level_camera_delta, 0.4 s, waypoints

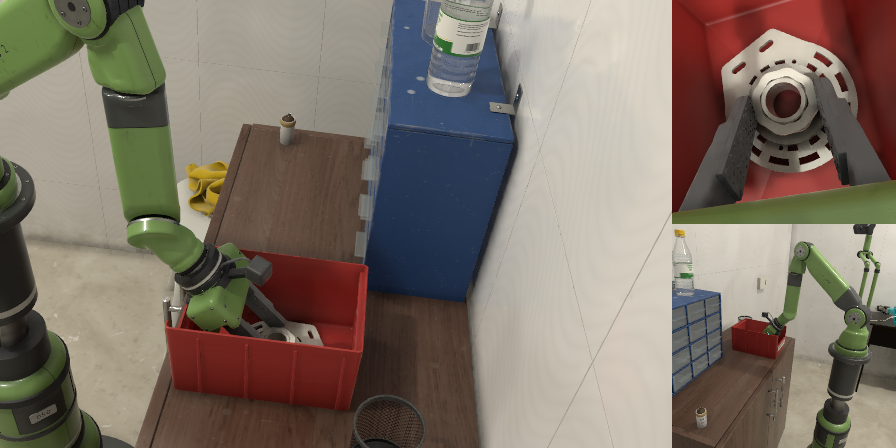R -7 740 618, 64 76 -6, -8 -1 -100, 47. Camera 776, 6 65 76, 100 -10 0

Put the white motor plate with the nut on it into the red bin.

R500501500500498500519
